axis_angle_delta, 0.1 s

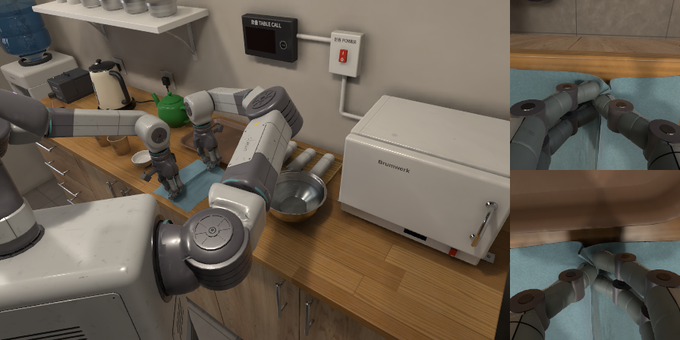R 672 -220 24, 0 0 -100, -72 -70 0, 0, tips 0 -7 146, 12 7 147, -12 5 147. L 551 -95 26, 0 0 -100, 72 69 0, 0, tips 0 8 145, 12 -4 146, -12 -5 147. Camera -274 -305 727, 78 -6 -62, -14 -99 -8

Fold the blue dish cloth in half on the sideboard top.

right position: 0.6 0.6 3.2; rotation: 0.69 -0.72 0.00 1.2; gripper: 0.0; thumb: 0.0 0.8 -0.3; index: 0.0 -0.5 -0.2; middle: 0.0 -0.5 -0.2
left position: 0.4 0.7 3.2; rotation: 0.70 -0.71 -0.01 1.2; gripper: 0.0; thumb: 0.0 -0.6 -0.2; index: 0.0 0.3 -0.1; middle: 0.0 0.5 -0.2
